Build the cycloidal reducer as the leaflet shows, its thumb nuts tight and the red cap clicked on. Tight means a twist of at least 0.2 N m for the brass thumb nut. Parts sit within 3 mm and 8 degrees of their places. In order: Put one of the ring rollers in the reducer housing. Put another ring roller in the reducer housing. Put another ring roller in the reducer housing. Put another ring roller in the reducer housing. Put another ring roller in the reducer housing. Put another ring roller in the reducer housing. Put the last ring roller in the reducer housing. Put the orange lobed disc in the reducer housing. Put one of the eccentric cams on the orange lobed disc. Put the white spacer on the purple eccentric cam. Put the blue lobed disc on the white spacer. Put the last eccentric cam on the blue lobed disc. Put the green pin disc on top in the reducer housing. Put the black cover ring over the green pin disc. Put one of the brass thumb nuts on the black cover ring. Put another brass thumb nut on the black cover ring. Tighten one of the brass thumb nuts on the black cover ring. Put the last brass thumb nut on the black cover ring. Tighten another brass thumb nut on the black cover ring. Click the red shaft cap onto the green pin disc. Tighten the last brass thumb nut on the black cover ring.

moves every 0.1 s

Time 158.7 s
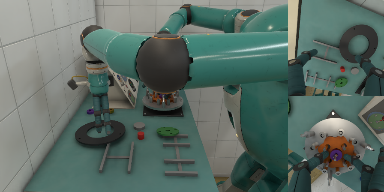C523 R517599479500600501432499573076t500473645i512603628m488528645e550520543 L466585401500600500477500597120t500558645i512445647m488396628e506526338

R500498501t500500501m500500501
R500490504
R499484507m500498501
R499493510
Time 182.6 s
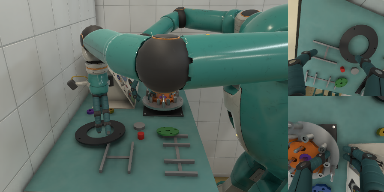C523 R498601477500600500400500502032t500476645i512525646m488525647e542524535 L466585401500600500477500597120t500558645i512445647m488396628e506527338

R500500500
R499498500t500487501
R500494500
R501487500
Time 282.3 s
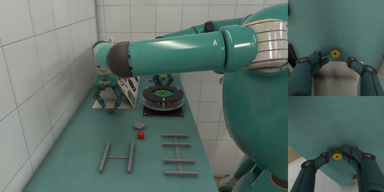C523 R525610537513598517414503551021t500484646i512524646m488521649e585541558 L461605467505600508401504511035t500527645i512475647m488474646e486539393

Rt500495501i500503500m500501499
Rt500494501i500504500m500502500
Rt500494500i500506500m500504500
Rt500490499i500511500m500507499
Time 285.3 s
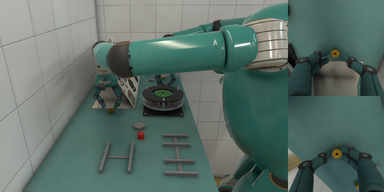C523 R526610539496600503414496550020t500481645i512517647m488518646e597540563 L461605467505600508401504511035t500527645i512475647m488474646e486538393

R500498500t500514495i500489496m500490497 L500501500
R501489500t500522491i500486494m500486495 L501507500
R500478499500497500500t500520491m500486494 L501513500
R497469496500489500500t500519491i500485494m500484493 L501513500
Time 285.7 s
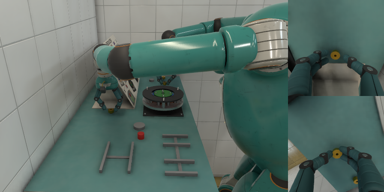C523 R526604538496600503412496547015t500484644i512516646m488518646e598538563 L462609467505600508401504511035t500527645i512475647m488474646e486540393

R494465492501480499500 L500510500
R493470487501471498500
R492478483501464498500m500484494
R491485482501460498500 L500500500
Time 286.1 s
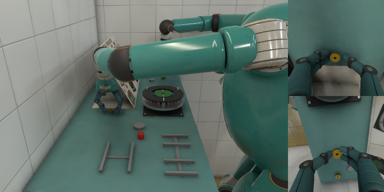C523 R523592532497600503400497501015t500484644i512515646m488517646e593532562 L462610467505600508401504511035t500527645i512475647m488474646e486541393

R491490482501458498500e484494494
R491494482501457498500e484495494
R491496482501456498500
R491497482500455498500
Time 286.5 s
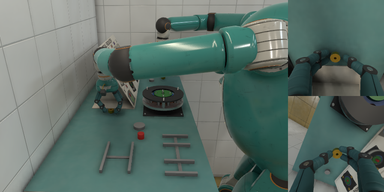C523 R519590524499600503420500439015t500484644i512515646m488517646e586531559 L462611467505600508401504511035t500527645i512475647m488474646e486541393

R490496481500455499500
R490497481500455499500
R490497481500455498500
R490496482500455498500
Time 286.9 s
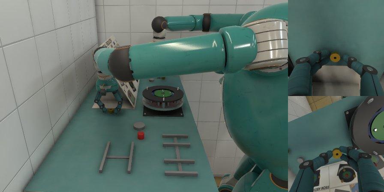C523 R515588516500600502477501403015t500484644i512515646m488517646e579531555 L462610467505600508401504511035t500527645i512475647m488474646e486541393

R490496482500455498500e483495490
R490496482500455499500
R490496482500455499500
R490496482500455499500
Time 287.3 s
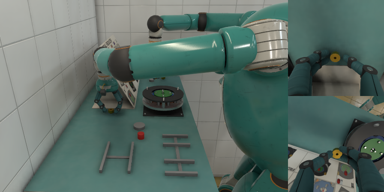C523 R510586508501600502544501410015t500484644i512515646m488517646e571530551 L462610467505600508401504511035t500527645i512475647m488474646e486541393

R491496482499455498500
R490496481499455498500i500486495m500483494
R490497480499455499500
R490497481499455499500e485495486
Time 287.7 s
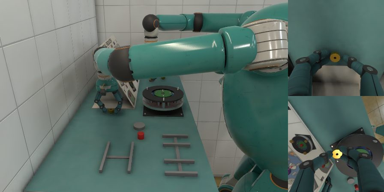C523 R506585500502600501591498458015t500484644i512515646m488517646e564530545 L462610467505600508401504511035t500527645i512475647m488474646e486541393

R490496482499455499500
R491496482499456499500
R492498483499459498500
R492502485499466499500
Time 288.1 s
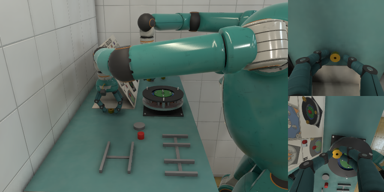C523 R502583492504600502598496521015t500484644i512515646m488517646e558529539 L462610467505600508401504511035t500527645i512475647m488474646e486541393

R494507488499473499500
R497510494499484500500
R499511498499494500500 L500500500
R500507500500498500500
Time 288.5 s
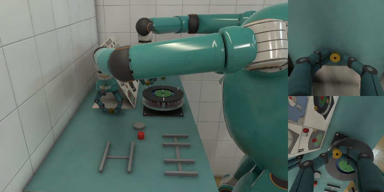C523 R501588490504600501591495541015t500484644i512515646m488517646e556531536 L462610467505600508401504511035t500527645i512475647m488474646e486541393

R500502500
hold
hold
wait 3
R500501501 Lt500492500i500509500m500508500
